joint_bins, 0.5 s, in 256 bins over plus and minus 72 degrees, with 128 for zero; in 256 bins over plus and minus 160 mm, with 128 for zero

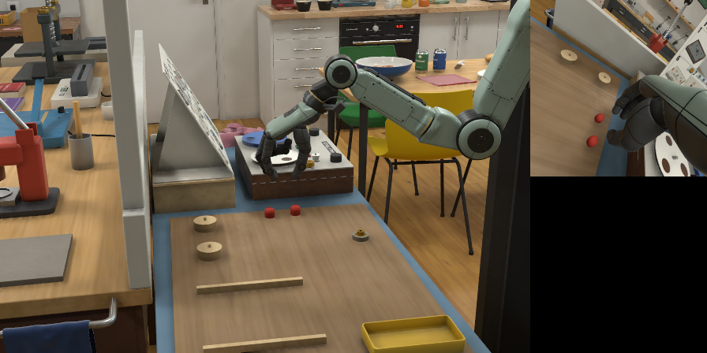R joints 67 15 107 3 -84 -4, 335 -518 112, 1 -1 -100, 46 -89 1, 32, tips 20 32 148, 30 83 150, 8 84 149, -14 49 79. Torso joints 720. Base. Camera 1725 138 656, -84 -43 -34, -45 89 -2

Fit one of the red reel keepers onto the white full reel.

123 132 108 121 143 137 80 127 117 130 129 132 129 128 132 130 128 128 130 128 128 128 128
